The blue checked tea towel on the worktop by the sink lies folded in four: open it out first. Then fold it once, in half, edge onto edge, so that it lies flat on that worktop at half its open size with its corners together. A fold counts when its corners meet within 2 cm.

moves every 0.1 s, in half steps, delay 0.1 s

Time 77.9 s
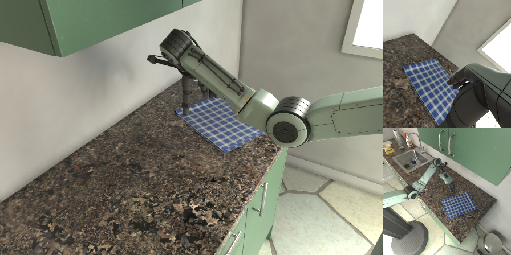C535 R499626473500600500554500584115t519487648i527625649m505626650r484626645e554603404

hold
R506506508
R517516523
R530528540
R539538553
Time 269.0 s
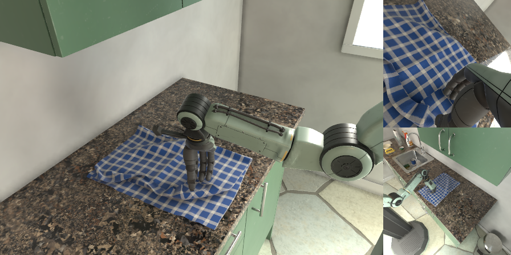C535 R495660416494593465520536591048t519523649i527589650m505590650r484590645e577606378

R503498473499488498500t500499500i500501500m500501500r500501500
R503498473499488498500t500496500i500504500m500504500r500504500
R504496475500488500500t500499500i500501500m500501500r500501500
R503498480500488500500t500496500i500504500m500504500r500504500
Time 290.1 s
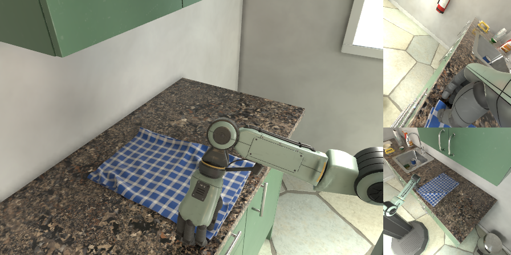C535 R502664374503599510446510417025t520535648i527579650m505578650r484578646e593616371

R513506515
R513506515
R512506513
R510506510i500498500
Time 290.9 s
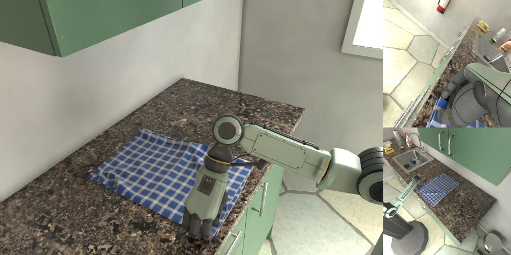C535 R505664378502599510446510417024t520535648i528578650m505578650r484578646e596617372

hold
hold
hold
R499492496t500498500i500502500m500502500r500502500
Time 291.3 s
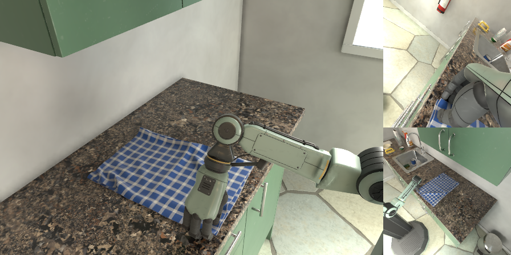C535 R505664378503599510446510417024t520535648i527577649m505578650r484578646e596617372

R495478494500502500500i500503500r500503500
R490464497500506500500t500494500i500507500m500506500r500506500
R488460501498512501500t500492500i500509500m500508500r500508500
R489468505497522500500t500490500i500510500m500510500r500509500
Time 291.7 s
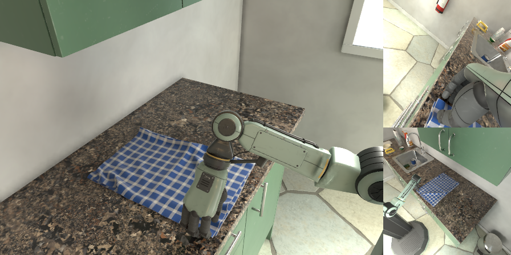C535 R504660377503599510444510418029t520532648i527580649m505580650r484581646e595617372

R490482510496530501500
R487488512496534501500m500503500
R484488512496534501500t500499500
R485488511497528502500
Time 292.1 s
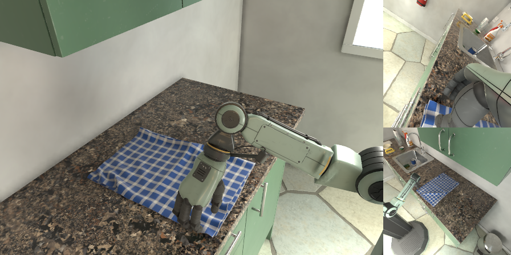C535 R501655379504600507428508431048t519523648i527590649m505590650r484590646e595617372

R490492510498522501500
R492494506498516501500
R495496504498512501500
hold
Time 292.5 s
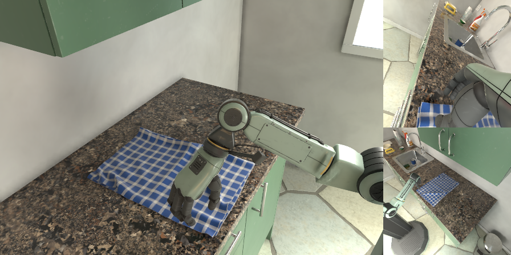C535 R499652381505600503417506445048t519523648i527590649m505590650r484590646e596617372

hold
hold
R492500506500508500500t500496500i500504500m500504500r500504500
R482498513500516503500t500493500i500507500m500507500r500508500
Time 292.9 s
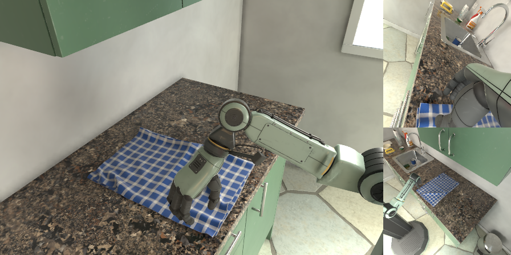C535 R498652381504600503415505447048t519523648i527590649m505590650r484590646e597617372

R473496520500522503500t500490500i500510500m500510500r500511500
R464496529501530504500t500489500i500511500m500511500r500511500
R460496530501534504500t500488500i500511500m500511500r500511500
R461496528499534506500m500508500
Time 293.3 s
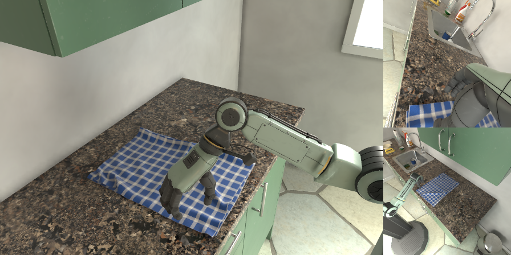C535 R492652386503600502407504463068t519513648i527600650m505600650r484601646e595616372

R461496528500532507500
R462496530502532506500
R460496530501534504500
R460496530502534506500
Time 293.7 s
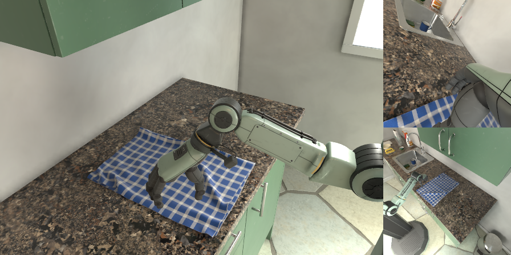C535 R484651392500600501401500487084t519505648i527607650m505607650r484608646e592615373

R461498528502534506500
R460496527500534507500
R461496528500532507500
R463496527501532504500
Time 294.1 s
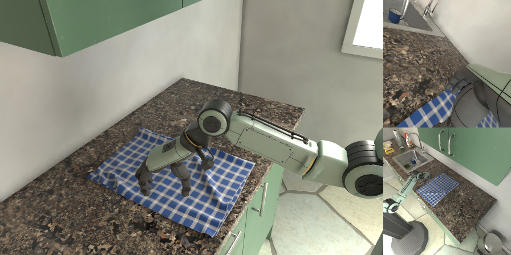C535 R475650399497600501401497513084t519505648i527607650m505607650r484608646e587613373

R466496525501528504500
R473498520501524504500
R481498514502518503500
R487498509501510502500
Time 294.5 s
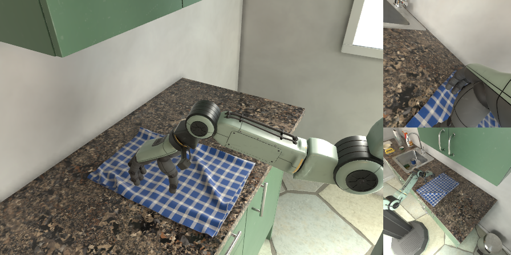C535 R467650404494600502406494535084t519505648i527607650m505607650r484608646e582610373

R494498505501504502500
hold
hold
hold
